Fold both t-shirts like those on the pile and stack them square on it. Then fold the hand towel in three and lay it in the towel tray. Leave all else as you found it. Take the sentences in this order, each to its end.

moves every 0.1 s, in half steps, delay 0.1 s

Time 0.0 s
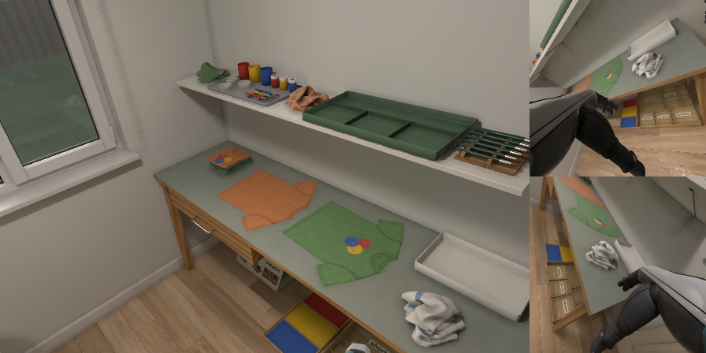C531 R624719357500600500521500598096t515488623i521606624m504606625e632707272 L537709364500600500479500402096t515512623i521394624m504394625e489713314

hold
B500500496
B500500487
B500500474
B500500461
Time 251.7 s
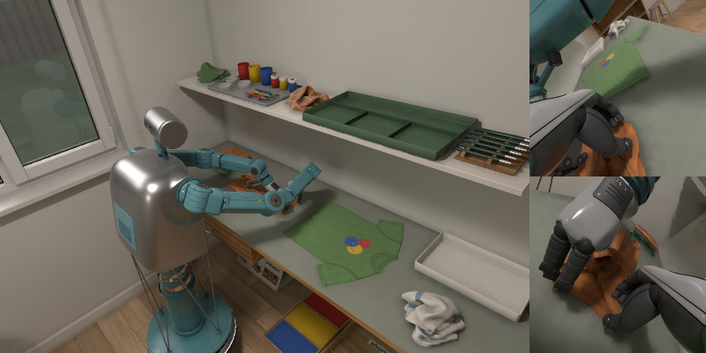C531 R515759617500600500435500576032t515524624i521571625m504570625e488713548 L494759599499600500412499548032t515477624i521429625m504430625e408704639

hold
R500498500
hold
R500504500 L500506500
R500514500 L500514500
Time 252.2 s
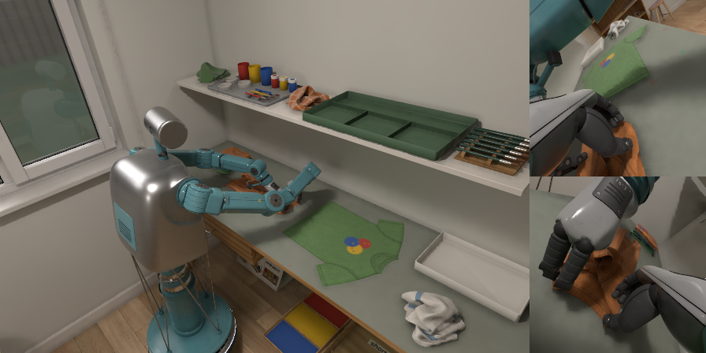C531 R515759617500600500435500576032t515524624i521571625m504570625e488713548 L494759599499600500412499548032t515477624i521429625m504430625e408704639

R500518500 L500518500
R500514500 L500514500
R500510500 L500510500
R500510500 L502508502
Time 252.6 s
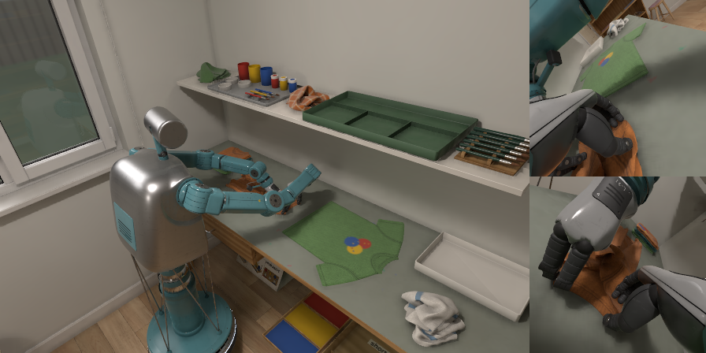C531 R515761617500600500435500576032t515524624i521570625m504570625e488714548 L494761599499600500412499548033t515477624i521429625m504430625e408705638

L502508502t501499500
hold
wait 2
Rt500501500 Lm500501500
Rt501511498i500494499m500498500 L500508502t501488498i499507499m500504499
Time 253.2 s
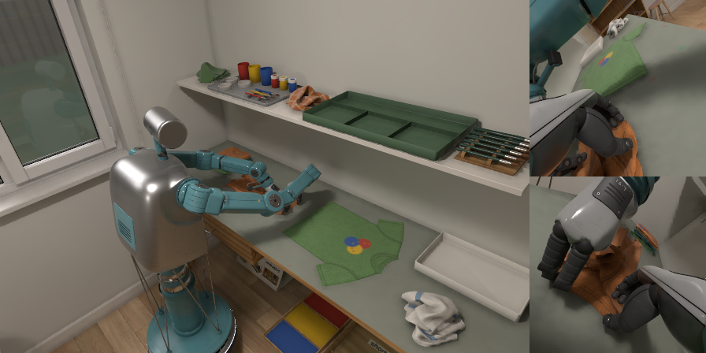C531 R515761617500600501435499576031t515524624i521570625m504570625e488714548 L494761599499600501412499548033t515477624i521429625m504430625e408705638

R500508500t502524493i499486496m500493498 L497506504t502475493i499516496m500508497
R500508502t504535485i499477492m500488496 Lt504462484i499524491m500513495
R500508500t504531484i499477491m500487495 L500506502t504466483i499521491m501513495
R498504500t503521489m500490497 Lt503478489i500516494m501510498
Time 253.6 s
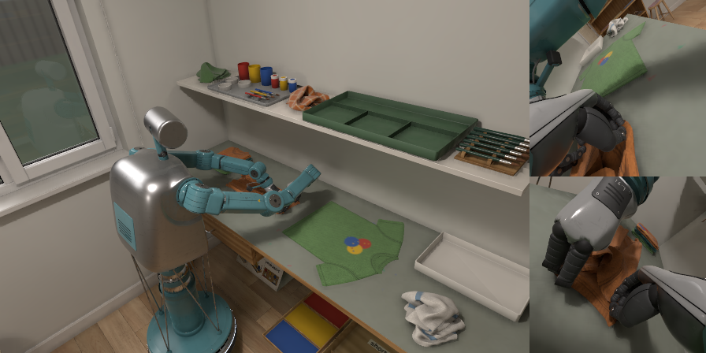C531 R515762617500600500435500576001t517544619i521558622m504563623e487714549 L494762599499600500412499548001t516457619i520443622m504438622e408706638

R498506500t503521489i499482493 L498502502t504478489i500517493
R498506502t503522488i499481492m500495499 L498504502t504477488i500519493m500505499
R498508502t503523488i499479492m500494499 L498506502t503475487i498521491m500507498
R498508502t503524487i498479491m501493498 L498506502m500507498
